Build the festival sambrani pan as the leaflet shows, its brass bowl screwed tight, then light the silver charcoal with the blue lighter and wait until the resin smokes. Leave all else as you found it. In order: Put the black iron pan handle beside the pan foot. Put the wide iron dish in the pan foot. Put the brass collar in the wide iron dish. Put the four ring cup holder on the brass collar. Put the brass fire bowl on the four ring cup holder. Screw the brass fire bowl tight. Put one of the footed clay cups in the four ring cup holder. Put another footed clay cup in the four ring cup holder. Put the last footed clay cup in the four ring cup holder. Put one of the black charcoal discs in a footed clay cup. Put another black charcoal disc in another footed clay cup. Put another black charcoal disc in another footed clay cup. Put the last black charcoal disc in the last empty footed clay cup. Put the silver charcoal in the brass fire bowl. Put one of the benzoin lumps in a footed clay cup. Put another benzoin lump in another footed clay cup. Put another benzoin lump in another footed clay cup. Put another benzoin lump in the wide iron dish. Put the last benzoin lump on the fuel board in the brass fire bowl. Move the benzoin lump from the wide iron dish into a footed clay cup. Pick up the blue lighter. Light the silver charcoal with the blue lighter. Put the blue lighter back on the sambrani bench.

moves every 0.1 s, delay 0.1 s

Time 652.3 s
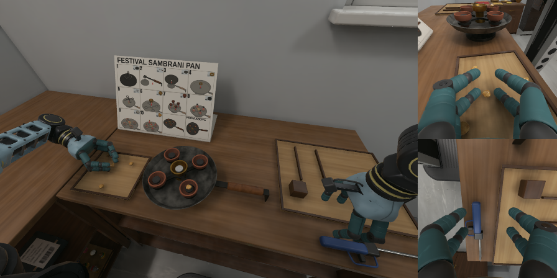C545 R575598286500600501517499599065t519459632i519541631m481541631r481459631e625561231 L414615337584546470466501406022t519519631i519481631m481481631r481519631e385565283 E512545

hold
L500500499
hold
hold
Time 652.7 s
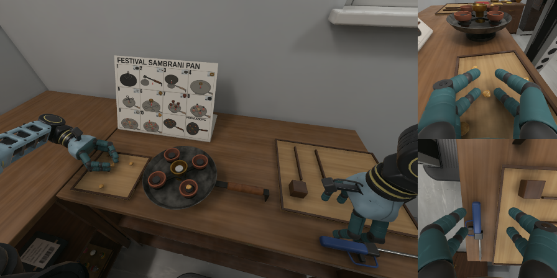C545 R575598286500600501517499599065t519459632i519541631m481541631r481459631e625561231 L415615337584546470466501406022t519519631i519481631m481481631r481519631e385565283 E512545

hold
hold
Lt500495500i500505500m500505500r500495500
hold
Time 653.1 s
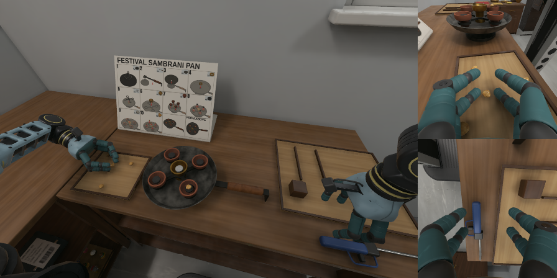C545 R575598286500600501517499599065t519459632i519541631m481541631r481459631e625561231 L414615337584546470466501406020t519518631i519482631m481482631r481519631e385565283 E512545

Lt500495500i500505500m500505500r500495500
Lt500495500i500506500m500505500r500494500
Lt500495500i500505500m500505500r500494500
Lt500495500i500505500m500505500r500493499
